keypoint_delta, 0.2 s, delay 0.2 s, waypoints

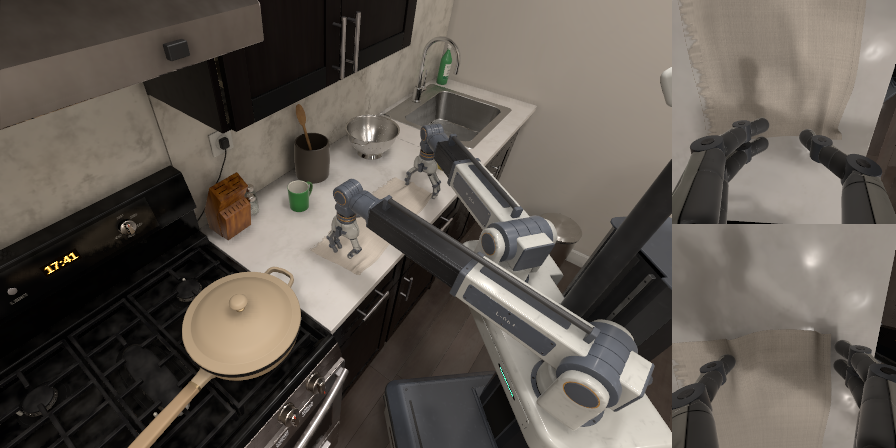R 363 927 1180, 2 100 -2, 77 -3 -63, 109, tips 0 -63 146, 12 63 147, -12 64 147. L 45 902 812, -1 100 2, 78 2 -62, 33, tips 0 25 145, 12 -24 147, -12 -25 146. Camera 952, 2 69 72, 100 -2 0

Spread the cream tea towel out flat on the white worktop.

R492481508514500488487501510t500507499i500488500m500489500 L494501503503500497496499503t500500500i500500500m500499500
